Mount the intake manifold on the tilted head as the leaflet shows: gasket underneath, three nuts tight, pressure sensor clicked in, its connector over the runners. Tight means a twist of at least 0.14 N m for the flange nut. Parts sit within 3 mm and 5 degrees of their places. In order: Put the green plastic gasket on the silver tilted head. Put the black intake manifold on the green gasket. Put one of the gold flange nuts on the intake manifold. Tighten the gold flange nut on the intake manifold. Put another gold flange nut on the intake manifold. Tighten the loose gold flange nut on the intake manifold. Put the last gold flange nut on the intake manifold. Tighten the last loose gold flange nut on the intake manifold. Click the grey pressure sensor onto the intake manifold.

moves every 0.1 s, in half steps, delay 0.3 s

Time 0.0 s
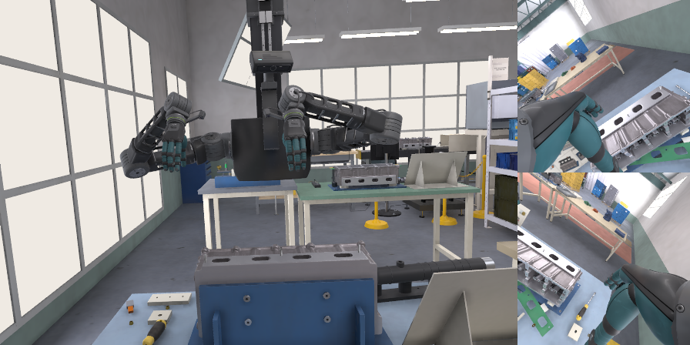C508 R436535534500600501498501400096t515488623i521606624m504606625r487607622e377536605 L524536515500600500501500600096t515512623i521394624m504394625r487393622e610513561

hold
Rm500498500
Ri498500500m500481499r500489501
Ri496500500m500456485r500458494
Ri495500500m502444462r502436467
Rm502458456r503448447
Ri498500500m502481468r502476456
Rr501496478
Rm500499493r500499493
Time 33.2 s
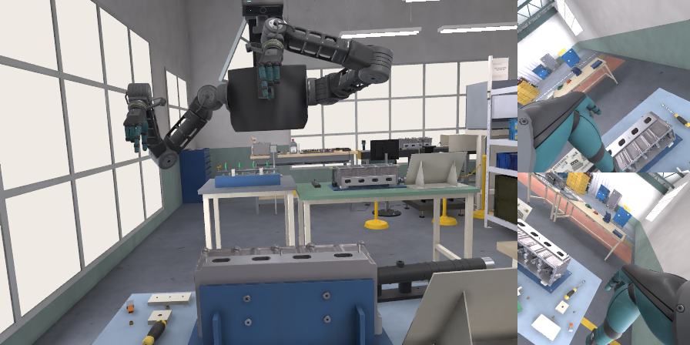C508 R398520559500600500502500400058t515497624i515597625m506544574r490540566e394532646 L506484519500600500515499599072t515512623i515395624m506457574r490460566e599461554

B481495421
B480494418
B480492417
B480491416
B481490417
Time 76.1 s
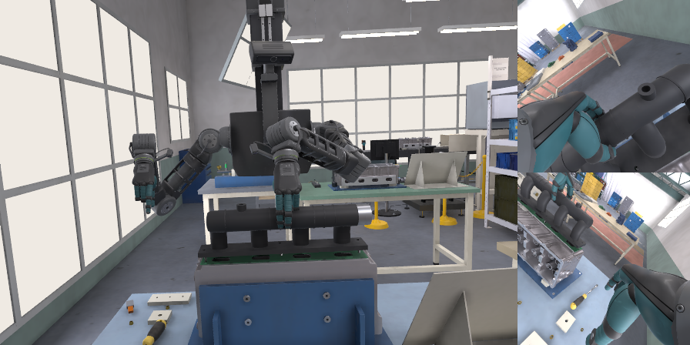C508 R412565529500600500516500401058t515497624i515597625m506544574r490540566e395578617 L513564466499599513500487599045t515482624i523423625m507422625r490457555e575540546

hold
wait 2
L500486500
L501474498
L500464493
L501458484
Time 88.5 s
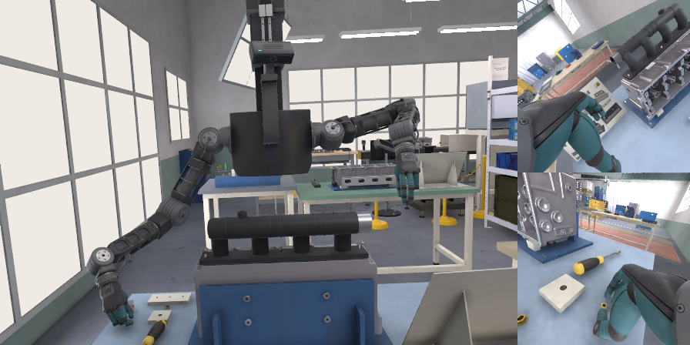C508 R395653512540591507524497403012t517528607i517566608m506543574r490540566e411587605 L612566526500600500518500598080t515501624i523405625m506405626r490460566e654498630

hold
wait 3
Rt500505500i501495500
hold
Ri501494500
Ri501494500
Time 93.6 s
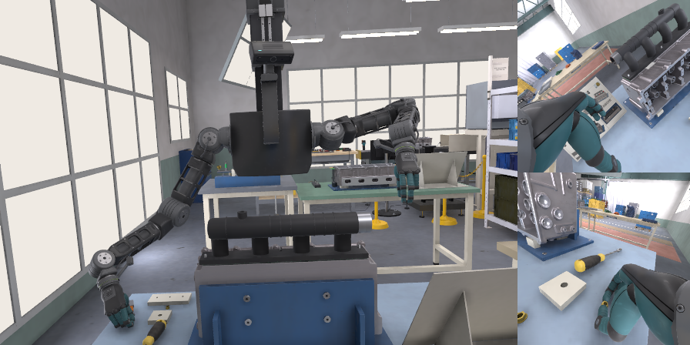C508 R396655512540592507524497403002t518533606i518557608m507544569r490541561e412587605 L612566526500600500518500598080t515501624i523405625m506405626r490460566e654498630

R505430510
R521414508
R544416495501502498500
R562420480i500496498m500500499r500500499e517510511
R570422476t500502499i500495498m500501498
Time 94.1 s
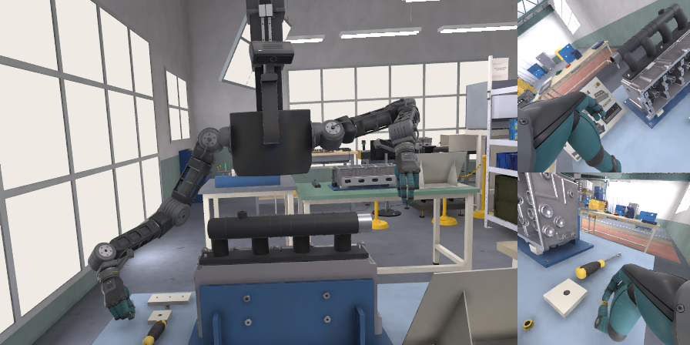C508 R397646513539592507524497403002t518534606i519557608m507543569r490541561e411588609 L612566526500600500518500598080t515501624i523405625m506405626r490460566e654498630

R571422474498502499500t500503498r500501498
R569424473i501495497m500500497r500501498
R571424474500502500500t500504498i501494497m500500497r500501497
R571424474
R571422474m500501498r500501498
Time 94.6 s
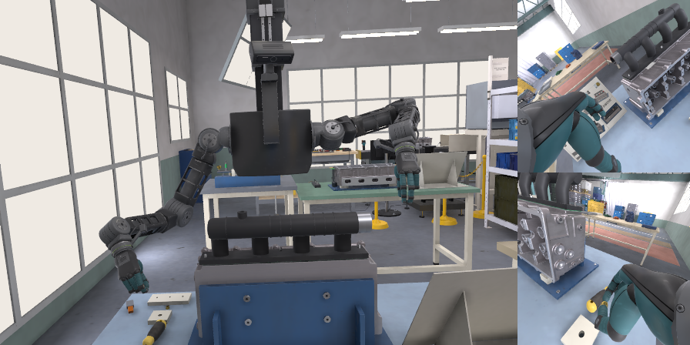C508 R412625509540592506523497403002t518533607i518557609m507544567r490542560e414590613 L612566526500600500518500598080t515501624i523405625m506405626r490460566e654498630

R569422473501502498500
R569422473
R571424474
R571424474498502499500e522492450
R571422474e526490445
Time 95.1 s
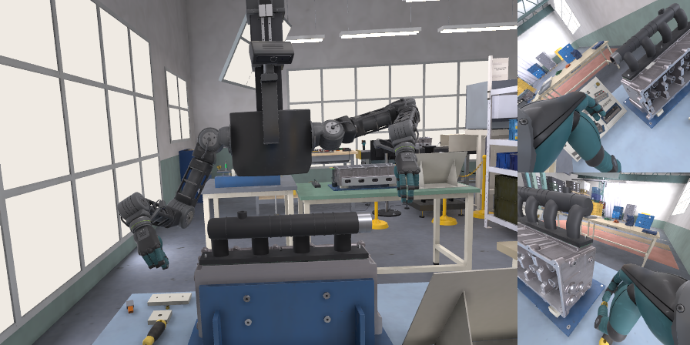C508 R431604502540592506521497402002t518533607i518557609m507545563r490543556e416590606 L612566526500600500518500598080t515501624i523405625m506405626r490460566e654498630

R568428472t500503498i501495497e524484444
R562436470500502500500i501496497m500500501r500499501e522480443
R549456465t500502499
R533484459t500501499i501497498m500499503r500499502
R520506454m500499503r500499502
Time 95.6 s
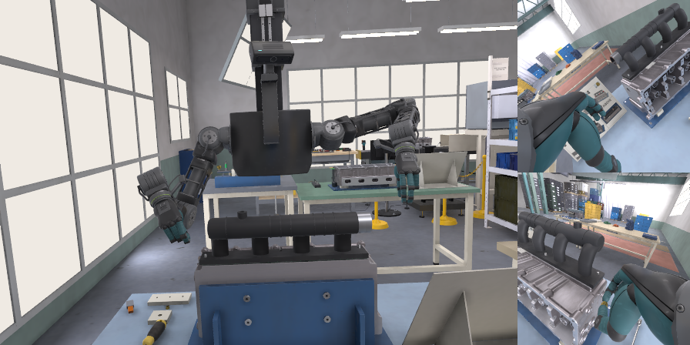C508 R449585495540591505520496402003t518533607i518557609m507545563r490543556e421587593 L612566526500600500518500598080t515501624i523405625m506405626r490460566e654498630

R512518448m500499503r500499502
R510524447r500499502
R509526449
R506520461t499502498i500496498
R501510479t499501499i500497499
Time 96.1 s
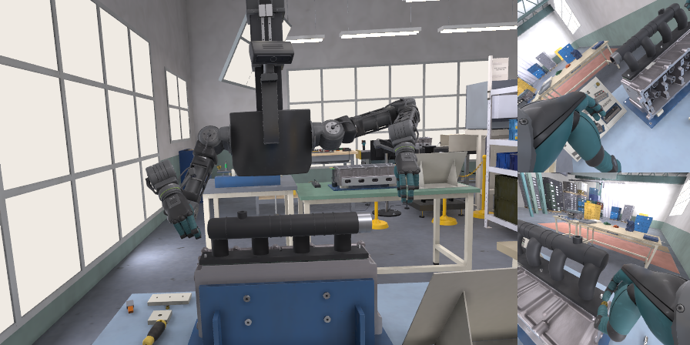C508 R457581483540591505519497402002t519533607i519557608m507544567r490542559e426583582 L612566526500600500518500598080t515501624i523405625m506405626r490460566e654498630

R500502496
Ri501497498
hold
hold
R512502500t500502499i500496498
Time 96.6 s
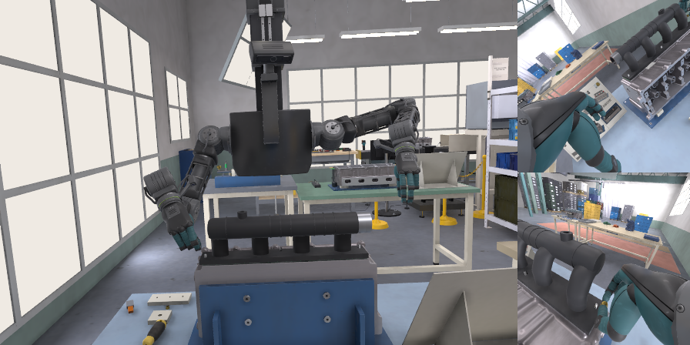C508 R458585475540591504519496402002t518533607i518557609m507544567r490541560e428580577 L612566526500600500518500598080t515501624i523405625m506405626r490460566e654498630

R521506501
R521510501
R512510500i501496498m500500499r500501499
R503508499
R501506498
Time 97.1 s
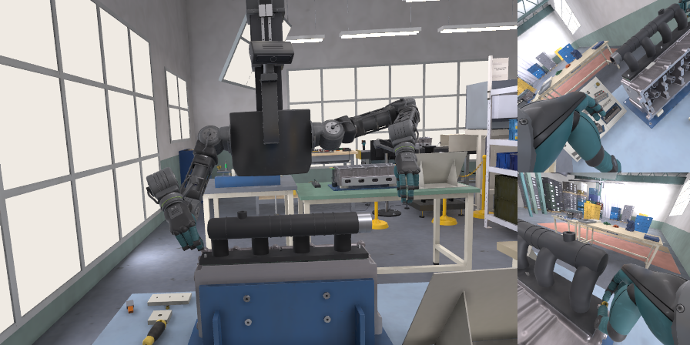C508 R461585475540591504519496402002t518533607i518557608m507544567r490541560e429581578 L612566526500600500518500598080t515501624i523405625m506405626r490460566e654498630

R502506497
R502506497
hold
hold
hold
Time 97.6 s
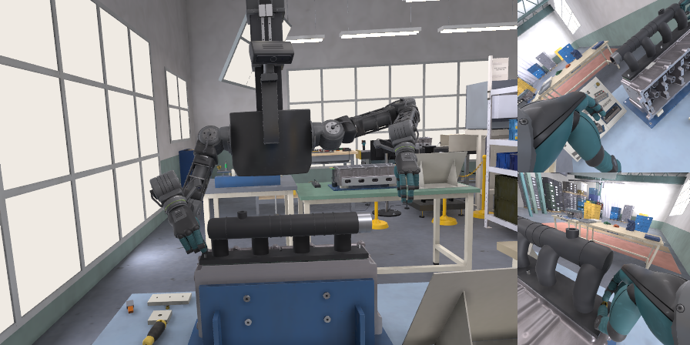C508 R462587475540591504519496402002t518533607i519557608m507544566r490542559e430581578 L612566526500600500518500598080t515501624i523405625m506405626r490460566e654498630

R501502498
hold
R499502497
R499502497
hold
R500502500
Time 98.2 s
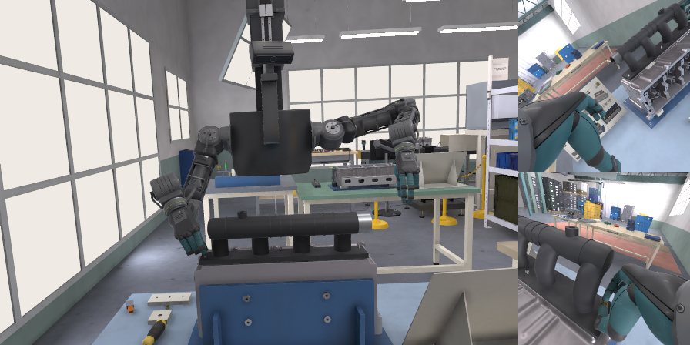C508 R463588475540591504519496402002t518533607i519557608m507544566r490542559e430581578 L612566526500600500518500598080t515501624i523405625m506405626r490460566e654498630

hold
hold
hold
hold
hold
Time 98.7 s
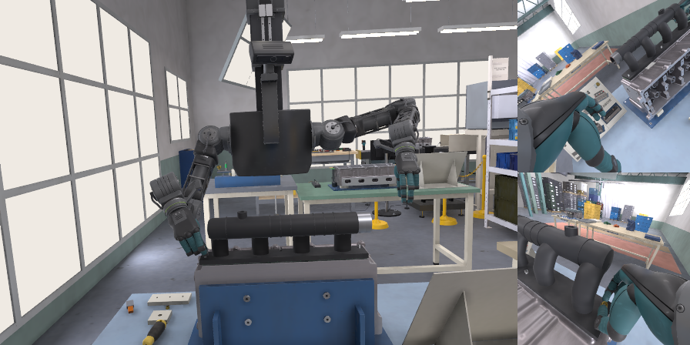C508 R463588474540591504519496402002t518533607i519557608m507544566r490542559e430581578 L612566526500600500518500598080t515501624i523405625m506405626r490460566e654498630

R499502502
hold
hold
R500504500r500500499
Rt500503498m500501499
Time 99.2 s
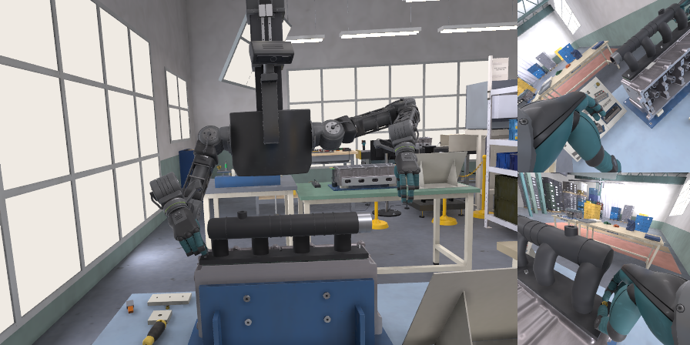C508 R462588474540591504519496402002t518533607i519557608m507544566r490542559e430581578 L612566526500600500518500598080t515501624i523405625m506405626r490460566e654498630

R503504499t500504498i501495497m500501498
R503504499i501494497r500501498
Rt500502499i500496498
Rr500500499
R500500500m500500501r500499501
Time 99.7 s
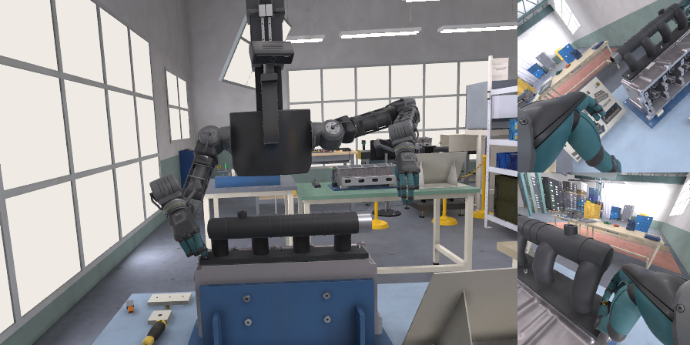C508 R462589474540591504519496402002t518534606i519557608m507545565r490542558e430581578 L612566526500600500518500598080t515501624i523405625m506405626r490460566e654498630

hold
hold
R501502498
hold
R501504498
Rt500503498i501496498
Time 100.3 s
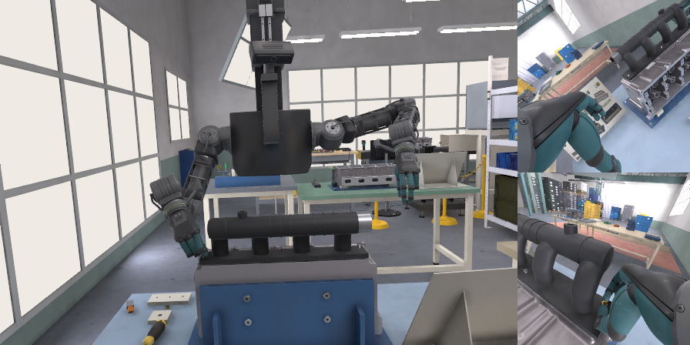C508 R463589474540591504519496402002t518534606i518557608m507545565r490542558e430581578 L612566526500600500518500598080t515501624i523405625m506405626r490460566e654498630

R501504498t500504498i501495498m500500499
Ri501496498r500501499
hold
Ri501495497m500500499
Rt500505497r500500499
Rt500506497i501494497m500500499
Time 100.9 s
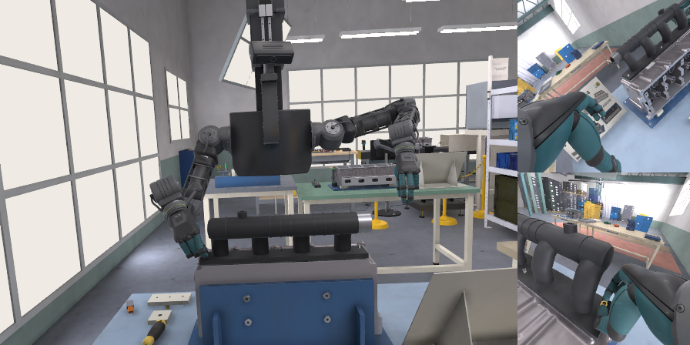C508 R463590474540591504519496402002t519533607i519556608m507545564r490543557e430581578 L611566526500600500518500598080t515501624i523405625m506405626r490460566e654498630

hold
R500502500
R499504502
hold
R498506499
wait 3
R500504500
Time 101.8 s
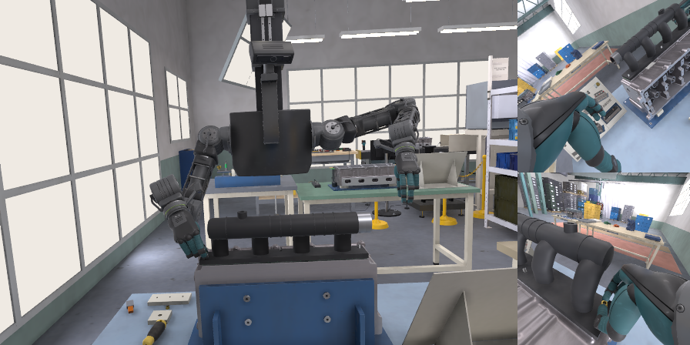C508 R462590474540591504519496402001t519534606i519556608m507545563r490543556e430581578 L612566526500600500518500598080t515501624i523405625m506405626r490460566e654498630

R499502502
hold
R498502503
R497502505
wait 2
R498502499
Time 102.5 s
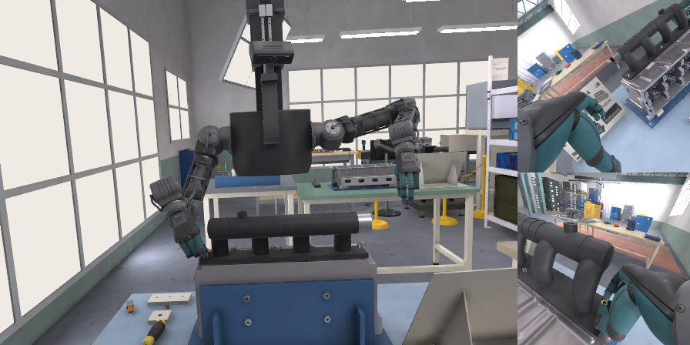C508 R462590474540591504519496402001t520534606i519556608m507545563r490543556e430581578 L612566526500600500518500598080t515501624i523405625m506405626r490460566e654498630

R500502496
R500502496
R500502496
hold
hold
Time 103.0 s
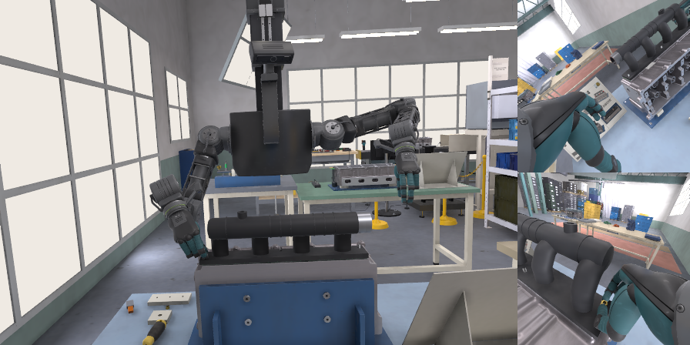C508 R462590474540591504519496402001t519534606i519556608m507545563r490543556e430581578 L612566526500600500518500598080t515501624i523405625m506405626r490460566e654498630

Rt499503498i500497498
Rt500501500i500499500
Rt500498500i500502500
Rt500495501i500504500
Rt500496501
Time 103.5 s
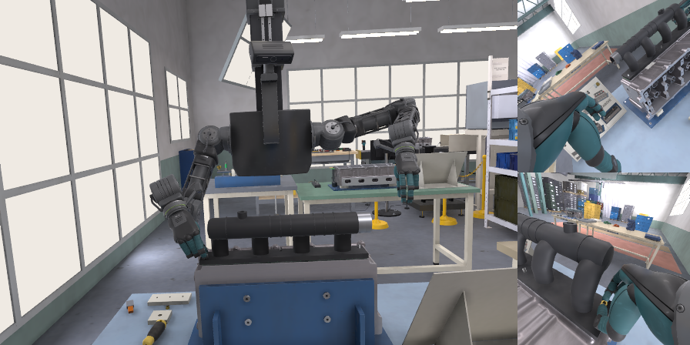C508 R462590474540591504519496402001t520534606i519556608m507545563r490543556e430581578 L612566526500600500518500598080t515501624i523405625m506405626r490460566e654498630

Rt500498500
Rt500500499i500503500m500500501r500500501
Rt499502499m500499505r500498505
Rt498502500i499502500m500500506r500499505
Rt498502500m500500506r500499505
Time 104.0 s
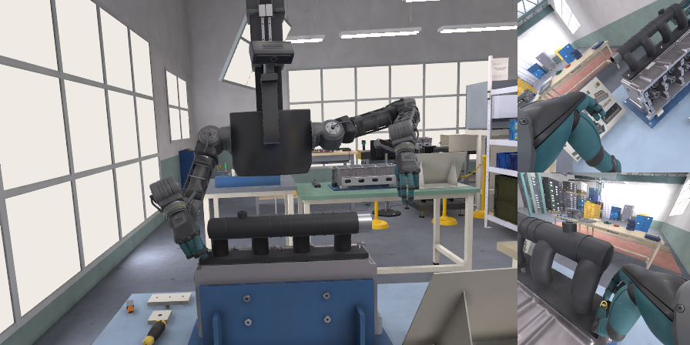C508 R463590473540591504519496402008t520529607i519560608m507545563r490543556e430581578 L612566526500600500518500598080t515501624i523405625m506405626r490460566e654498630

R494500501m500500505r500499504
R487502501
R485502498
R488502490r500500501
R500500488m500500501r500500501
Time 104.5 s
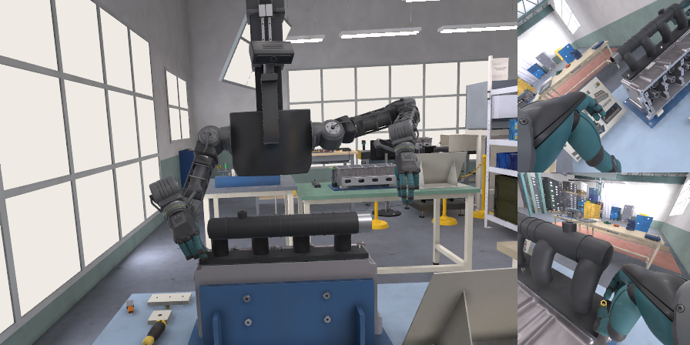C508 R462590474540591504519496402007t518531607i518562608m507544571r490541563e430581578 L612566526500600500518500598080t515501624i523405625m506405626r490460566e654498630

R514500497
R523500505
R530502505501500498500
R529502511
R518504528t503500500
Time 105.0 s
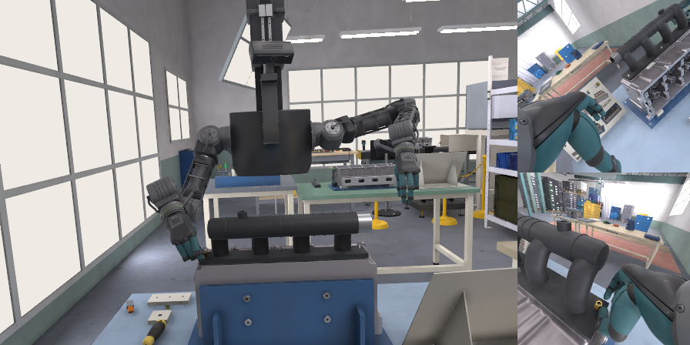C508 R461590472540591504519496402006t516532606i518562608m507544573r490540565e430580577 L611566526500600500518500598080t515501624i523405625m506405626r490460566e654498630

R501506529t503501500
R480502513t501500500
R474502500m499500501
R467502496t499500500
R473502490
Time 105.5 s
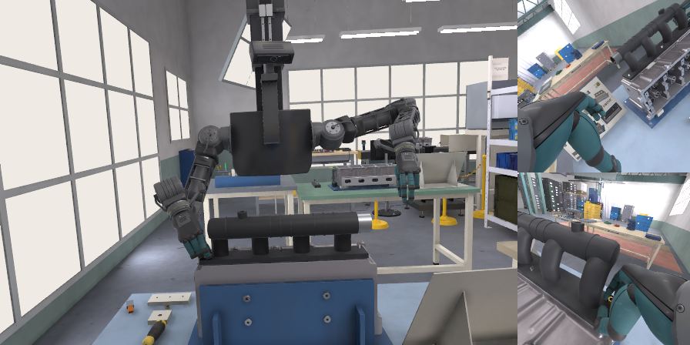C508 R464591477541591504519496402006t519532606i518563608m507544573r490540565e430583580 L612566526500600500518500598080t515501624i523405625m506405626r490460566e654498630

R488500474i501496499
R509498470
R521498485i500499500r500500501
R524500503
R530502505
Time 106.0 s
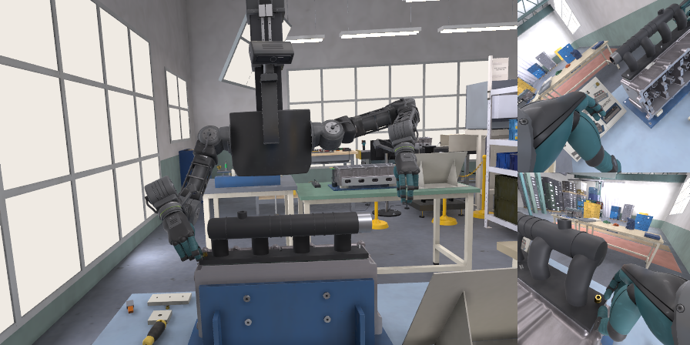C508 R460591473541591505519497402006t518532606i518562608m506544574r490540565e429581578 L611566526500600500518500598080t515501624i523405625m506405626r490460566e654498630

R527502510
R518504528t504501501
R502506530t504501501
R481502514t501500500
R474502500t500499500
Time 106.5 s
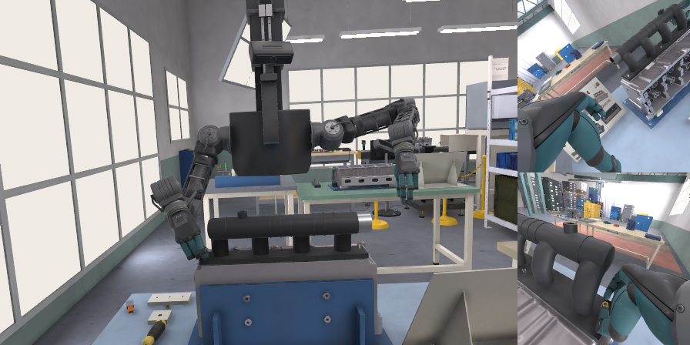C508 R464590474541591505519496402006t517532606i518562608m506544574r490540566e431581578 L611566526500600500518500598080t515501624i523405625m506405626r490460566e654498630

R467502496t499499500i500499500
R470504491i500498499
R487504475t499500500
R509500470
R521498485
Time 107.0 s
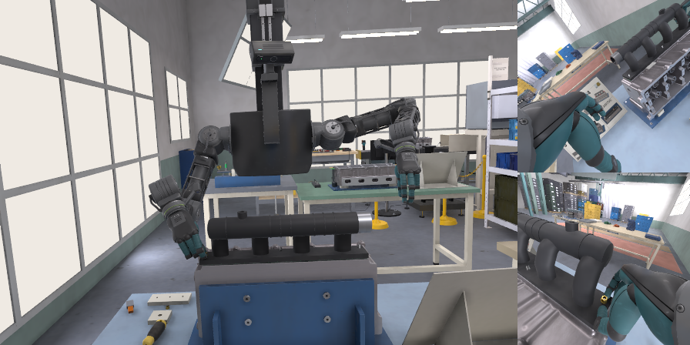C508 R460590476541591504519496402007t518532606i518564609m506544574r490540566e429582580 L612566526500600500518500598080t515501624i523405625m506405626r490460566e654498630

R524500503
R530502505
R530502512t504501500
R519506529
R496506528t503502500
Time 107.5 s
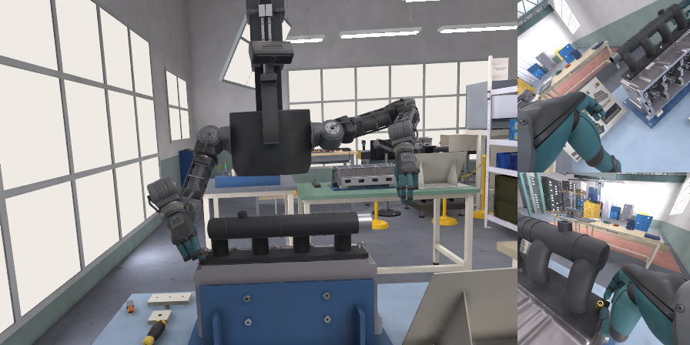C508 R461590473540591505519497402007t514531606i518562608m506544574r490540566e430580577 L611566526500600500518500598080t515501624i523405625m506405626r490460566e654498630

R477502514
R474502500t500500501
R469502497
R472504496t499499500
R485504490
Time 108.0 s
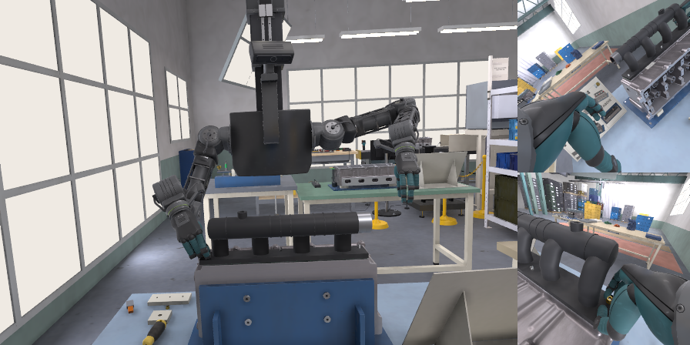C508 R463590477541591504519496402006t519533606i518564608m506544574r490540566e430583580 L612566526500600500518500598080t515501624i523405625m506405626r490460566e654498630

R500500486t499499500i500498500
hold
hold
R500500500i499500500
hold
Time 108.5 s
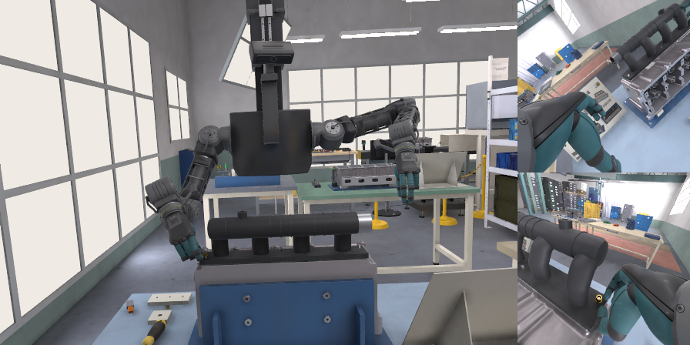C508 R459591474541591505519497402006t518532606i518562608m506544574r490540566e428581579 L612566526500600500518500598080t515501624i523405625m506405626r490460566e654498630

hold
hold
R504500490i500501500
R506498483
R515498488
R521500501i500499500
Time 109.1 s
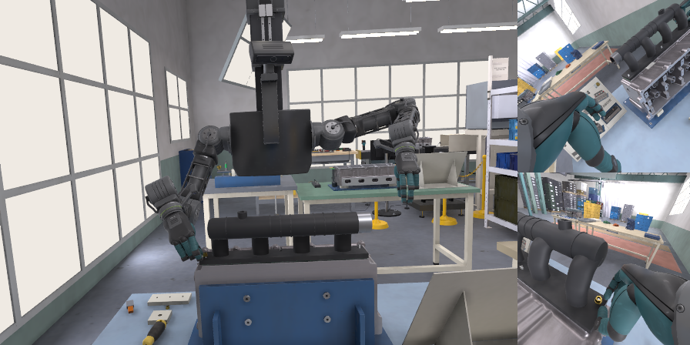C508 R459591474541591505519497402006t518532607i518562608m506544574r490540566e428581579 L612566526500600500518500598080t515501624i523405625m506405626r490460566e654498630

R530502505i500499500
R535502505e519508503
R527504517t504501500
R507506530
R483504523
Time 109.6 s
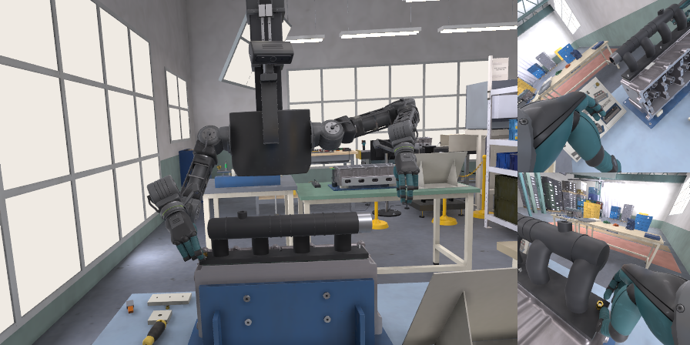C508 R461590473540591505519497402007t514531606i518562608m506544574r490540566e430580577 L611566526500600500518500598080t515501624i523405625m506405626r490460566e654498630

R477502507t501500500
R474502496
R470502495t500499500
R477502483t499499500i500498499
R498500470
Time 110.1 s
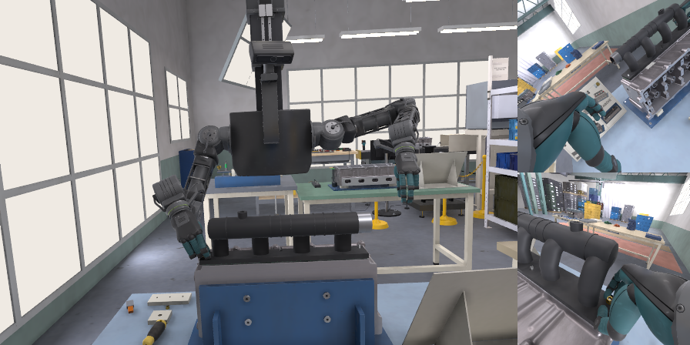C508 R464591477541591505519496402006t518532606i518563608m506544574r490540566e430583580 L612566526500600500518500598080t515501624i523405625m506405626r490460566e654498630

R518500476i500499499
R523498493
R528502504t501501500i499500500
R535502505i500500501
R529504518t505501501
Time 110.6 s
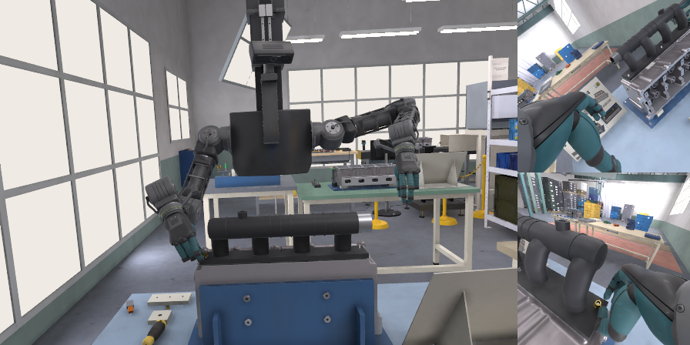C508 R460591472541591505519497402007t516531606i518562608m506544574r490540566e430580577 L612566526500600500518500598080t515501624i523405625m506405626r490460566e654498630

R514506530
R489504524t503501500
R476502508
R473502497t500499501
R470502495t498499500i499499499
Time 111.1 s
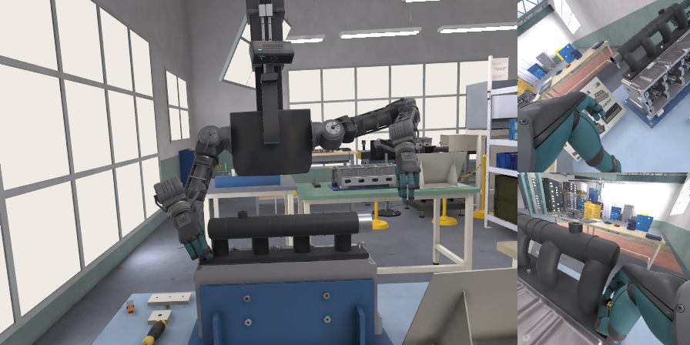C508 R465591476541591504519496402005t518533606i518562608m506544574r490540566e431583579 L612566526500600500518500598080t515501624i523405625m506405626r490460566e654498630

R479502482i499498498
R498502470i500497499
R518500476i500498499
R522500495i500499500
R528502504
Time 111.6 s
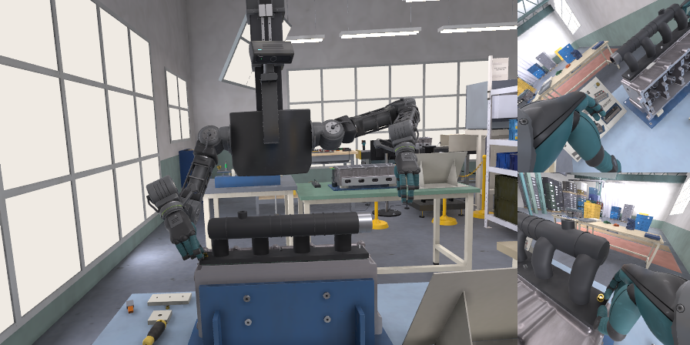C508 R459591475541591505519497402006t518532606i518563608m506544574r490540566e429582579 L611566526500600500518500598080t515501624i523405625m506405626r490460566e654498630

R535502505t503500501
R530504519
R522506533t507500501
R495506523t504500500
R474504507t502499501
